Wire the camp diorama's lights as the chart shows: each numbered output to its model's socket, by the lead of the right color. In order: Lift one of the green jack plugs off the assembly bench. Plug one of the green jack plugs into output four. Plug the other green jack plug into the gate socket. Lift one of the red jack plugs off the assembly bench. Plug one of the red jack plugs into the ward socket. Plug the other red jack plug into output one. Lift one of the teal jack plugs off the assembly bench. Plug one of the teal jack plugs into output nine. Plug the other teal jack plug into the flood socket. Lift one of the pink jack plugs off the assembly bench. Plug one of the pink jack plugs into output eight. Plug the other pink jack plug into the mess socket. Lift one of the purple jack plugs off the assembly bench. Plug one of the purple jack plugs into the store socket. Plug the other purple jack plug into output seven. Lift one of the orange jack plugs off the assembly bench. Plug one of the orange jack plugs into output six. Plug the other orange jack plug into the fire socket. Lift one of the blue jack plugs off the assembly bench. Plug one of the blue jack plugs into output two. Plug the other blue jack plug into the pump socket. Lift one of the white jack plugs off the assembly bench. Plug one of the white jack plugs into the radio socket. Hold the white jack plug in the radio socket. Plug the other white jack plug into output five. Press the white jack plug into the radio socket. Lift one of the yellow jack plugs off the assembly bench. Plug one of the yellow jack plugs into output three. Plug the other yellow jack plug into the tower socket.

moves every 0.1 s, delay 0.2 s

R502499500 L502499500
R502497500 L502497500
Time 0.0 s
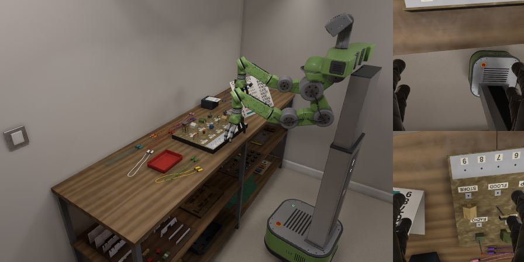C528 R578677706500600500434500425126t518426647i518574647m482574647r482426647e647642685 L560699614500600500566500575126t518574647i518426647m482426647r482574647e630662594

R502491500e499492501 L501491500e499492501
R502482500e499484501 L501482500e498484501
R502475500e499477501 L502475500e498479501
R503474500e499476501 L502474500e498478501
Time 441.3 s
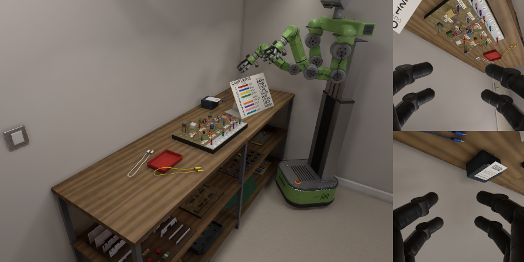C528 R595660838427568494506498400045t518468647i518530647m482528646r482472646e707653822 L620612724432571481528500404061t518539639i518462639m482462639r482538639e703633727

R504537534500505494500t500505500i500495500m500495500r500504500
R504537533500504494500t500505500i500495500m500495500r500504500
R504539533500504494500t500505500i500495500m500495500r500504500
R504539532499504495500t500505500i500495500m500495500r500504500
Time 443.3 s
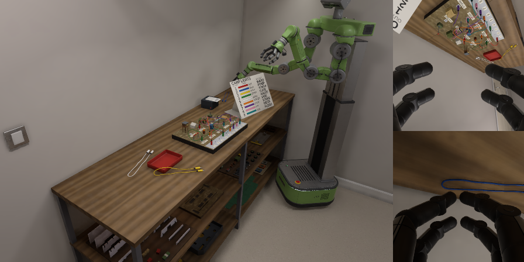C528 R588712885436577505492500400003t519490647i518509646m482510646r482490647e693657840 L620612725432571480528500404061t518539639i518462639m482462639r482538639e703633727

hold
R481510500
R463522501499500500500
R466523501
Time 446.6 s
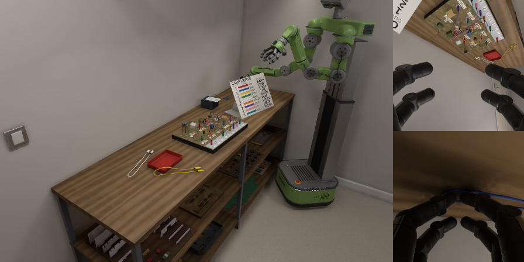C528 R600724896437577512480499402003t519490646i518510646m482510646r482490647e698661842 L620612724432571480528500404061t518539639i518462639m482462639r482538639e703633727

R529499502500508500500
R529499501500508500500
R529499499500508500500
R529499498501508500500
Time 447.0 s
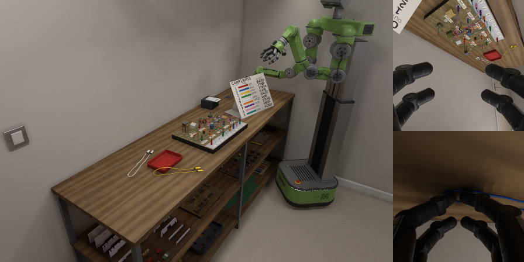C528 R612724898439577520469499405003t518490646i518510646m482510646r482490647e707665836 L620612725432571480528500404061t518539639i518462639m482462639r482538639e703633727

R529499498501508500500
R529499499500508500500
R529499498500508500500
R529499498500508500500
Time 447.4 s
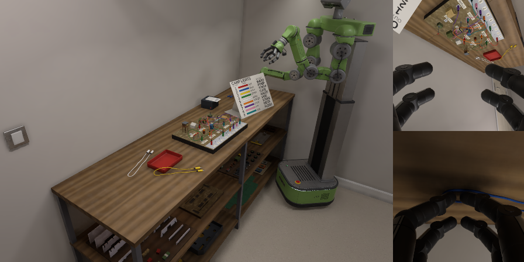C528 R624724897442577527458500409003t518490646i518510646m482510646r482490647e716667830 L620612725432571480528500404061t518539639i518462639m482462639r482538639e703633727

R527499498500508500500
R519498497500506500500
R510495497500503500500
R503488498
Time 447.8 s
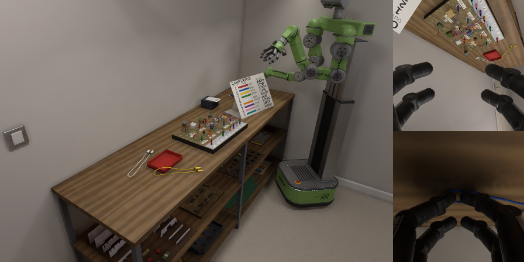C528 R636724897445577533448499415003t518490646i518510646m482510646r482490647e724668823 L620612724432571480528500404061t518539639i518462639m482462639r482538639e702633727

R500481498
R500475498
R500471499
R501480499
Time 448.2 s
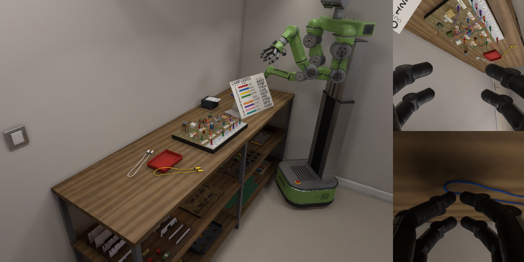C528 R637718896446577534446499416004t518490646i518510646m482510646r482490647e726668821 L620612725432571480528500404061t518539639i518462639m482462639r482538639e702633727

hold
hold
hold
hold
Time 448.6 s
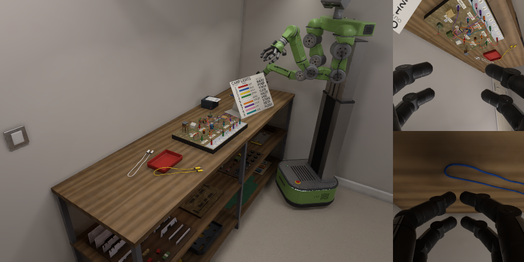C528 R637712896446577534446499416004t518490646i518510646m482510646r482490647e726666821 L620612724432571480528500404061t518539639i518462639m482462639r482538639e702633727

R501499500
hold
R501499500
R501499500
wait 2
Rt500497501i500503501m500503501r500497501
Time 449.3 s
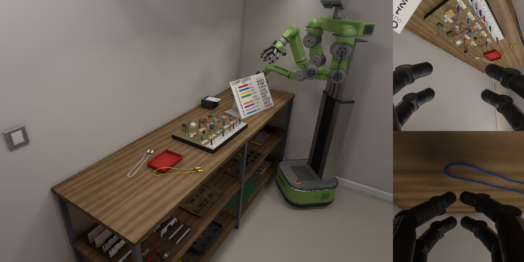C528 R637712897446577534446499416004t518490646i518510646m482510646r482490647e726666821 L620612724432571480528500404061t518539639i518462639m482462639r482538639e702633727

Rt500484504i500519505m500518505r500482505
Rt500463506i500534506m500535505r500463506
Rt500451502i500551501m500551501r500455502
Rt500459498i500541498m500541498r500459497
Rt500473495i500531495m500530495r500468494
Rt500485496i500518496m500518496r500480495
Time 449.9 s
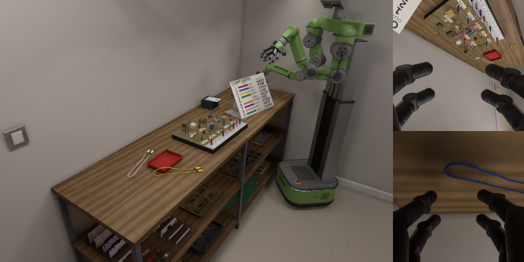C528 R637712897446577534446499416068t518456653i518540652m482541652r482459653e726666821 L620612724432571480528500404061t518539639i518462639m482462639r482538639e702633727

Ri500510497r500489497
Rt500495498
Rt500497499i500502499
Lt500501501i500499501m500499501r500502501
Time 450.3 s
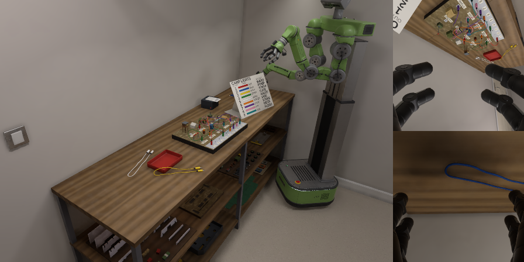C528 R637712897446577534446499416126t518428647i518572647m482573647r482428647e726666821 L620612724432571480528500404061t518539639i518462639m482462639r482538639e702633727

Rt500501500 Lt500510505i500490505m500490505r500510505
Rt500501500 Lt500523508i500480508m500480508r500520508
Lt500530506i500474507m500474507r500526507
Lt500521504i500477504m500478504r500523504
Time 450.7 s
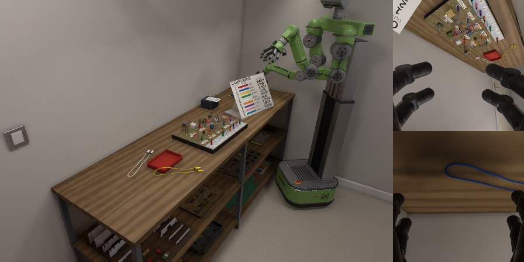C528 R637712897446577534446499416126t518425646i518574647m482574647r482426647e726666821 L620612724432571480528500404066t518541641i518459640m482459640r482541640e702633727

Lt500510501i500483500m500483500r500517500
Lt500506499
hold
Lt500504499
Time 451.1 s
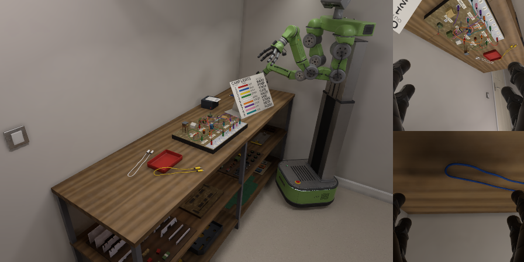C528 R637712897446577534446499416126t518426646i518574647m482574647r482426647e726666821 L620612724432571480528500404124t518570648i518430647m482430647r482570647e702633727

Lt500501500
R495499497496503500500t500506500i500494500m500494500r500505500
R485500492488507501500t500512500i500489500m500488500r500511500
R478499489483510501500t500512500i500488500r500511500
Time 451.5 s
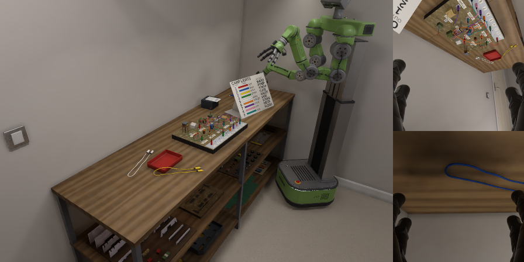C528 R637712897446577534446499416126t518426646i518574647m482574647r482426647e726666821 L620612724432571480528500404126t518575647i518426647m482426646r482574647e702633727

R476497487482511500500t500510500i500489499m500490499r500510499
R479495486482512500500t500506500i500489500m500490500r500510500
R483494486482513500500t500505500i500489500m500489500r500511500
R486492487483514499500t500505500i500488500m500489500r500512500
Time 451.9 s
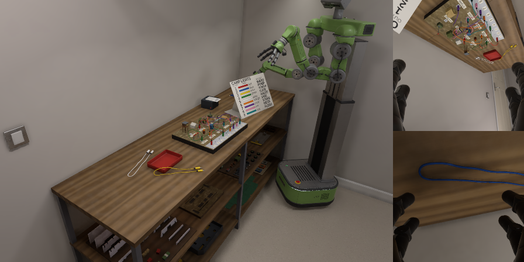C528 R629712892449583524436482426105t518439647i518561647m482562647r482438647e719663827 L620612725432571480528500404126t518574647i518426647m482426646r482574647e702633727

R487491487484515499500t500506500i500488498m500489500r500511500
R489491487485515499500t500507500i500488493m500489496r500511495
R491492486485515500500t500508500i500493495m500489491r500511491
R492492487485516500500t500508499i500495493m500495495r500505494
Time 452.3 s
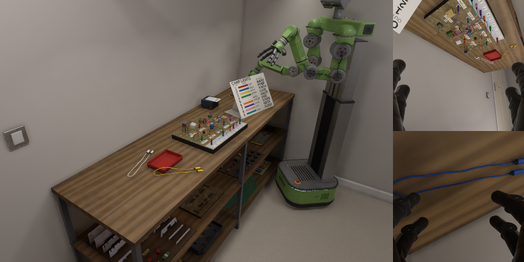C528 R621709886454588513422466448084t518446647i518547646m482549647r482452647e711659831 L620612725432571480528500404126t518574647i518426647m482426646r482574647e703633727

R493493488486517500500t500509495m500496494r500503495
R494494488486517500500t500509492
R495495488487517500500t500504498i500496498m500495496r500505497
R496496488487517500500t500502504i500492498m500492497r500508497
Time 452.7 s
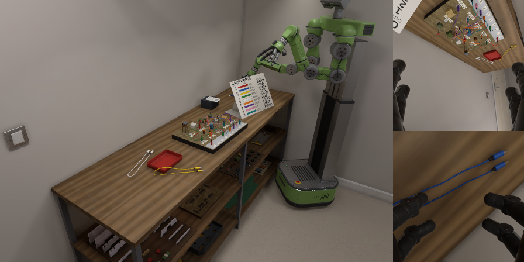C528 R617706881456590504412458477065t518456645i518537639m482539640r482462640e707655833 L620612725432571480528500404126t518574647i518426647m482426646r482574647e703633727

R496497488486517501500t500501499i500501500m500501500r500500499
R496498488486517501500t500502497i500499500m500500501r500501500
R497500489486517501500t500501495i500505501m500505501r500496501
R496501490487516502500t500501496r500497501
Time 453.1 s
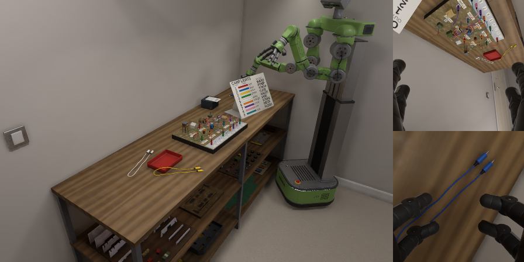C528 R615705876456590497410457508055t518461644i518532637m482532636r482468636e706653833 L620612725432571480528500404126t518574647i518426647m482426646r482574647e703633727

R496502490486516502500t500500497
R496502490486516502500i500501500
R496503491486516502500
R495505492486516501500
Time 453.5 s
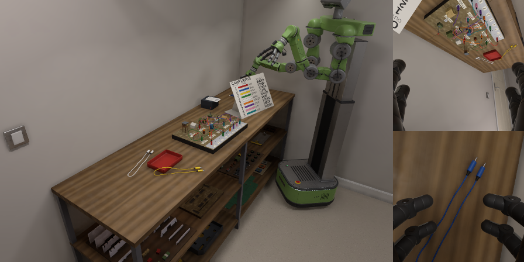C528 R613706871453588490417460539057t518463638i518537637m482537637r482464637e706652833 L620612725432571480528500404126t518574647i518426647m482426646r482574647e703633727

R494505492485516502500
R494506492485516502500
R495507493485516502500
R494507494485516502500
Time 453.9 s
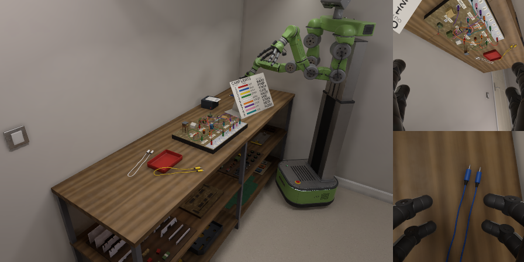C528 R610708868448584484431470566058t518463637i518537637m482537637r482463637e706652834 L620612725432571480528500404126t518574647i518426647m482426646r482574647e703633727

R494508494485516502500
R494509494485515501500
R494510495486515501500
R495507497489512501500
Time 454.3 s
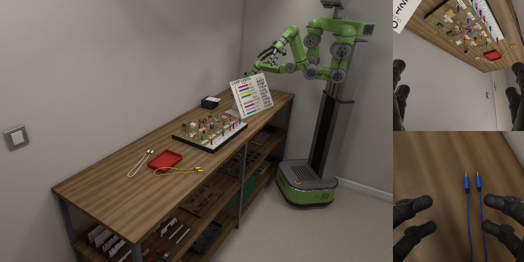C528 R606711865442579478450487585058t518463637i518537637m482537637r482463637e706653834 L620612725432571480528500404126t518574647i518426647m482426646r482574647e703633727

R498503498495506501500
hold
hold
hold
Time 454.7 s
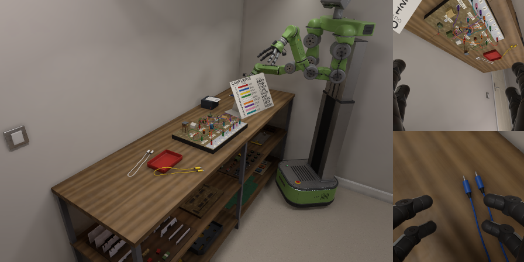C528 R604715864438575476465501594058t518463637i518537637m482537637r482463637e705654835 L620612725432571480528500404126t518574647i518426647m482426646r482574647e703633727

hold
hold
hold
R501498498
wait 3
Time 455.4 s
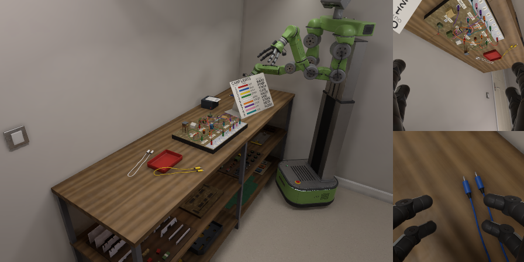C528 R604714864438574476465500594058t518463637i518537637m482537637r482463637e705654834 L620612725432571480528500404126t518574647i518426647m482426646r482574647e703633727

R484504491500496500500
R467508483500493500500
R461510481500492500500
R465512483500493501500
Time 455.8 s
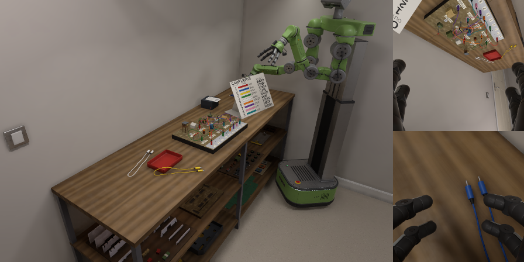C528 R599716861439574474461500592058t518463637i518537637m482537637r482463637e703654835 L621612724432571480528500404126t518574647i518426647m482426646r482574647e703633727

R479512489500496501500
R493511496
R498508504
R496504509
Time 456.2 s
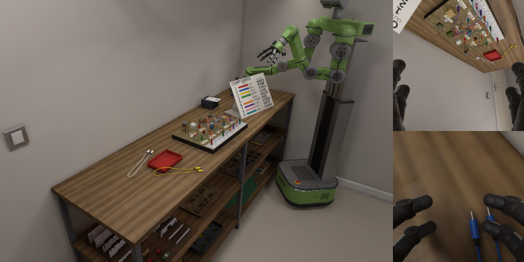C528 R587722855441574468453501588058t518463637i518537637m482537637r482463637e689651839 L619612725432571480528500404126t518574647i518426647m482426646r482574647e703633727

R492502513
R491501515
R494502510
hold
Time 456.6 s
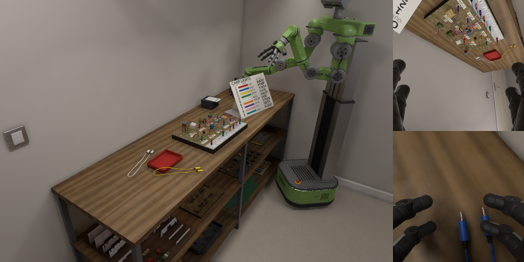C528 R584723860440574469453500589058t518463637i518537637m482535636r482463637e685650842 L621612724432571481528500404126t518574647i518426647m482426646r482574647e703633727

Rm500504502
Rm500504503
Rm500504503
hold
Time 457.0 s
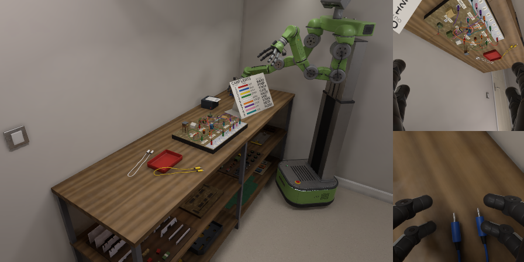C528 R582723862440574469454499589058t518463637i518537637m482537636r482463637e682648845 L620612724432571480528500404126t518574647i518426647m482426646r482574647e703633727

Rm500499500
R501499498t500502498i500498497m500499500r500502497
R501500497t500508493i500492493m500498500r500507493
R501502495t500512494i500488494r500512494
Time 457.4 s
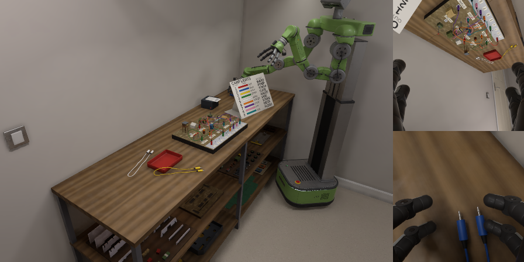C528 R583724862441574469454500589058t518463637i518537637m482540638r482463637e682648845 L620612725432571480528500404126t518574647i518426647m482426646r482574647e703633727

R500503495t500509496i500489496r500511496
R500504497i500491499r500509499
R501505499
R502507498t500502500i500495500r500505500
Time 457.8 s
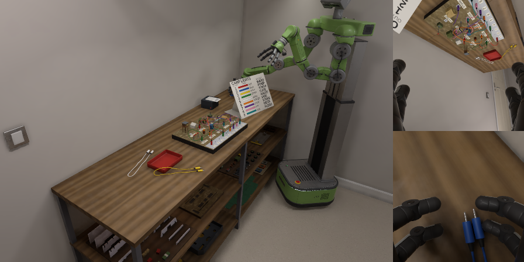C528 R582725860440574469454500589035t518474631i518525631m482538638r482475631e682648844 L620612724432571480528500404126t518574647i518426647m482426646r482574647e703633727

R503508498t500504500
Rt500503499i500499499m500499500r500501499
Rt500504499i500497498m500494500r500503498
Rt500505498i500494497m500490499r500506497
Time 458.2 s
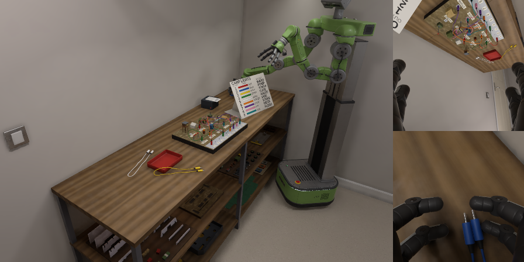C528 R582726861440574470454499589027t518477631i518520631m482537637r482480631e681648845 L621612724432571481528500404126t518574647i518426647m482426646r482574647e703633727

Rt500505498i500493497m500489499r500507497
Rt500502499i500498499m500492499r500502499
R505505496t500495501i500508502m500489495r500492502
R505502496t500494502i500509503m500489495r500491503
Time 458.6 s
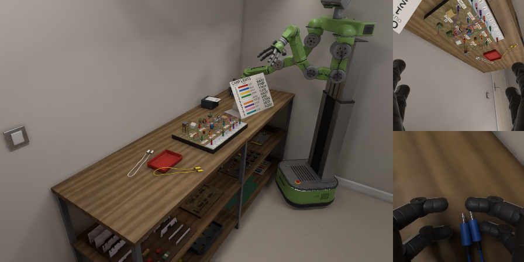C528 R582726861440574470454498589016t518482629i518514628m482533635r482486628e681648845 L620612725432571480528500404126t518574647i518426647m482426646r482574647e702633727

R505495497m500489494
R506485499t500499501m500493496
R520480503500502500500m500499499
R537479506500505500500m500502502
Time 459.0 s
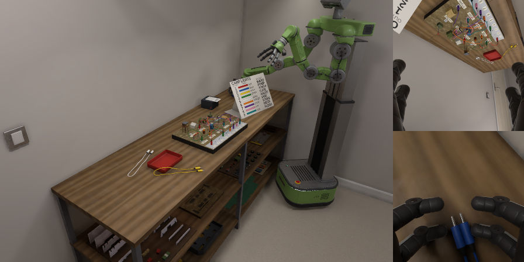C528 R583725860441574469454500589029t518477630i518522630m482521629r482478631e682649844 L620612725432571480528500404126t518574647i518426647m482426646r482574647e703633727

R546480508500507500500
R545481509499507500500
R529488506
R511496502m500501500
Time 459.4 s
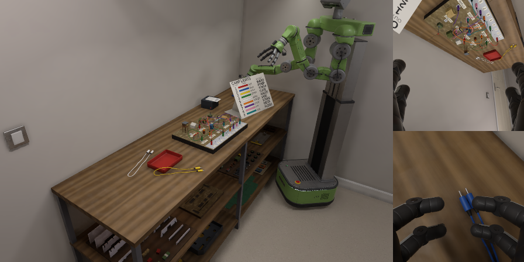C528 R598717864438574474461500592029t518477631i518523631m482522630r482477631e697652838 L620612725432571480528500404126t518574647i518426647m482426646r482574647e703633727

hold
R499500500500500500500
hold
R501499498500499500500t500498500i500502500m500502500r500498500
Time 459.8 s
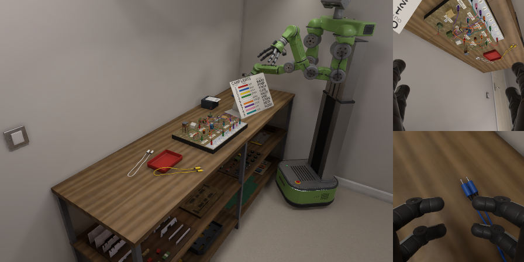C528 R602715865438574475463500593029t518477631i518523631m482523631r482477631e703653836 L620612724432571480528500404126t518574647i518426647m482426646r482574647e702633727

R489503489501493500500t500492500i500508500m500508500r500492500
R473508479501487500500t500488504i500513506m500513506r500487506
R468511477500486500500t500488507i500512507m500512507r500488507
R474512481500488500500r500492505
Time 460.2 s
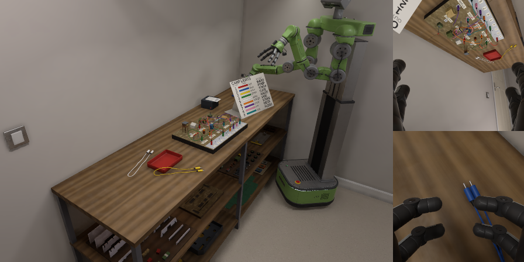C528 R599716862440574471456500590038t518473631i518527631m482527631r482473631e701652837 L621612724432571480528500404126t518574647i518426647m482426646r482574647e703633727

R485513489500493500500t500497503i500503502m500503502
R495512496
R497507503501500501500
R493503509
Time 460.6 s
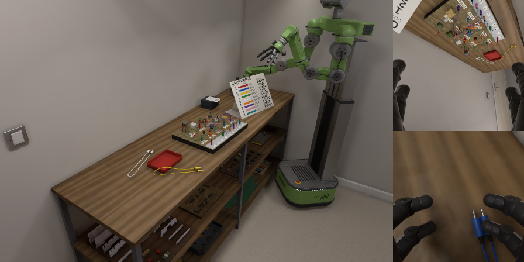C528 R589722855445574462444501583057t518463638i518537637m482537637r482463637e687649842 L619613725432571480528500404126t518574647i518426647m482426646r482574647e703633727

R488503513500500500500
R486503514m500504501
R491503510m500505502e487494510
Rm500502501e496500503
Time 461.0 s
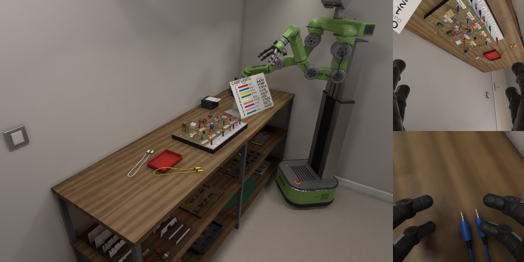C528 R585723859444574463444499583057t518463637i518537637m482535636r482463637e682647846 L621612724432571481528500404126t518574647i518426647m482426646r482574647e703633727

hold
Rm500499500
R503497498
hold
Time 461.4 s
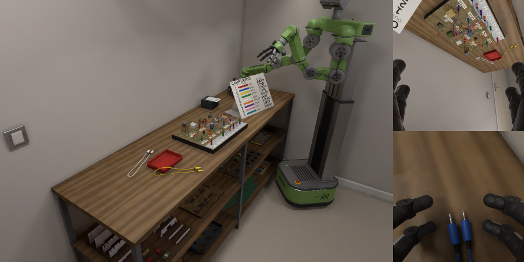C528 R583724862445574462444500583057t518463638i518537637m482538638r482463637e678646848 L620612725432571480528500404126t518574647i518426647m482426646r482574647e702633727

hold
hold
hold
R501500497t500503497i500496495m500496495r500504495e497494500
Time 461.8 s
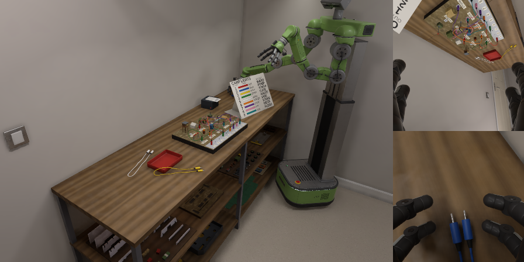C528 R583724861444574463444500583057t518463637i518537637m482537638r482463637e678646848 L620612724432571480528500404126t518574647i518426647m482426646r482574647e702633727

R502501495t500509493i500491493m500490493r500510494
R503502495t500511494i500489494m500488494r500512495
R503505496i500490497m500490497r500511497
R501505498t500504499i500494499r500506499
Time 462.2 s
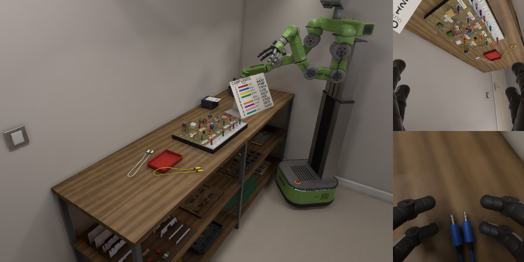C528 R583725860445574463444500583045t518469633i518531632m482531632r482469632e678644848 L620612725432571480528500404126t518574647i518426647m482426646r482574647e703633727

R500505499t500502500i500495500m500494500r500506500
R501504499t500503500i500495500m500495500r500505500
Rt500504500i500498500m500499500r500501500
Rt500504499i500498499m500498499r500502499
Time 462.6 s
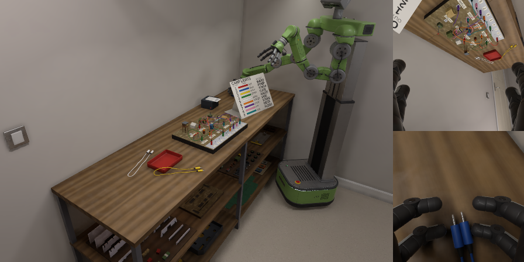C528 R583727860444574463444500583031t518475631i518523631m482522631r482478630e677645848 L620612725432571480528500404126t518574647i518426647m482426646r482574647e703633727

Rt500506497i500495497m500495497r500505497
Rt500506497i500493496m500492497r500507497
Rt500505498
Rt500503500i500496499m500494499r500506499
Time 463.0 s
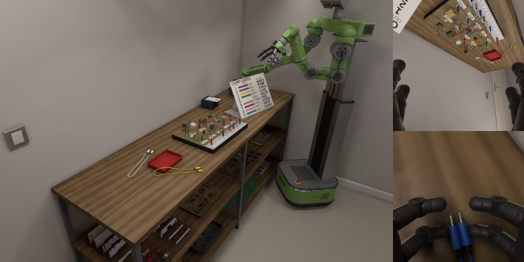C528 R583727860444574463444499583021t518481629i518518629m482519629r482481629e677645848 L620612724432571480528500404126t518574647i518426647m482426646r482574647e703633727

hold
Rt500503499i500496499m500492497r500509497
Rt500503498i500495498m500491496r500510496
Rm500490496
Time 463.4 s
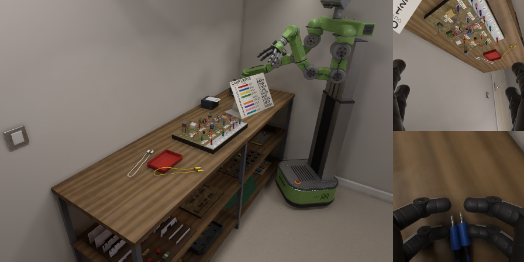C528 R583727860444574463444499583012t518485629i518513627m482518629r482482629e677645848 L620612724432571480528500404126t518574647i518426647m482426646r482574647e703633727

hold
Rt500501500i500499500
Rm500491496
hold
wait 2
